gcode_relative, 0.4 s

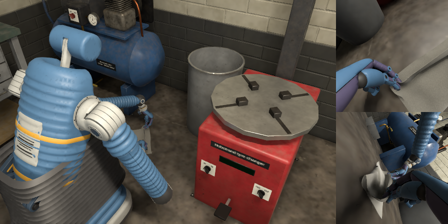R 664 18 40, 62 4 -79, 58 66 48, 0, tips 8 40 143, 23 39 141, 6 50 147, -9 36 57. L 861 163 43, -32 16 -93, -61 72 34, 0, tips 15 -38 143, 26 -46 144, 7 -43 143, -9 -36 57. Camera -512 -952 1584, 66 43 -62, 54 -84 -1

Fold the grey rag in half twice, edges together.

T1 G91 G1 X2.4 Y-2.0 Z-3.3 A0.7 B0.1 C0.0 S0.6
T1 M100 (thumb) 0.5 1.0 -1.1
T2 G91 G1 X1.9 Y-1.8 Z-4.3
